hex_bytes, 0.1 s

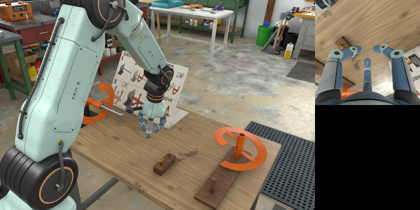R -21 560 792, -12 99 11, 12 -10 99, 34, tips 0 -25 147, 22 13 146, -22 13 147. Base. Camera 694, 1 49 87, 100 -2 0

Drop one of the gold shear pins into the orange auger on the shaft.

74C7BD8278537987BCC28800800800800800800800800800800800800
